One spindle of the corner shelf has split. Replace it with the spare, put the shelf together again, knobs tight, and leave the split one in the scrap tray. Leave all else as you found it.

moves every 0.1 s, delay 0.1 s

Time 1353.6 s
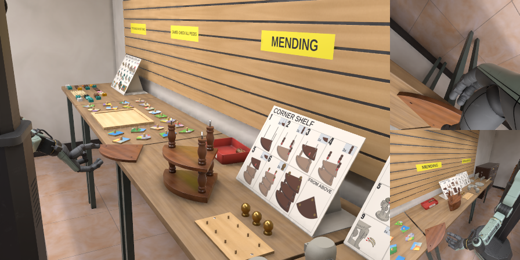C517 R396641616577492563501599511050t520522648i531590650m508590650r487549580e368583503

R505513509497495498500
R505507507
hold
hold
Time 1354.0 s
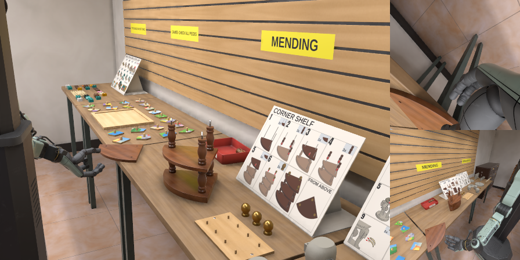C517 R397646620571492570505600506050t520522648i531590650m508590650r487549580e368581507

hold
R503500503
R507500506
R511500510
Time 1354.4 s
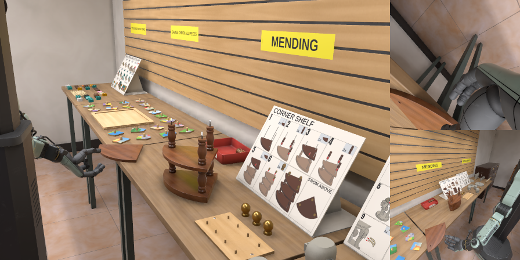C517 R397646620571492570505600506050t520522648i531590650m508590650r487549580e368581508

R514500511
R515499513
R515499513
R511500510
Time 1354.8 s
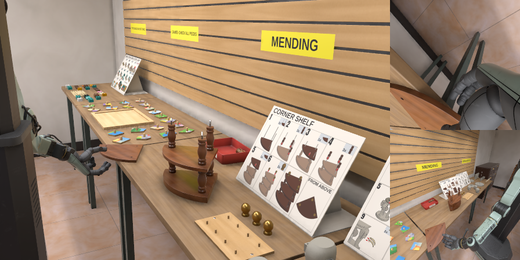C517 R403646625571492570505600506050t520522648i531590650m508590650r487549580e370578513

R508500507
R504499504
hold
hold
